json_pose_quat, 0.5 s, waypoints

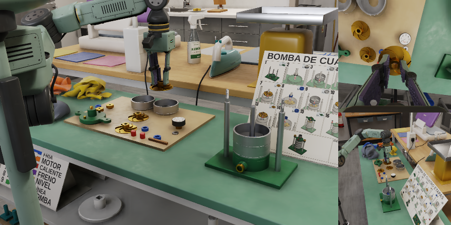R 668 -49 190, 0 1 -100, 15 -99 -1, 21. Base. Camera -210 -719 495, 75 55 -36, 58 -81 -4
{"arm": {"position": [0.668, -0.049, 0.190], "rotation": [0.004, -0.997, -0.073, -0.002], "gripper": 0.021}, "base": [0.000, 0.000, 0.000]}

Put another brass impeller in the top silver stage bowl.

{"arm": {"position": [0.636, -0.236, 0.251], "rotation": [-0.002, -1.000, -0.023, 0.000], "gripper": 0.015}}
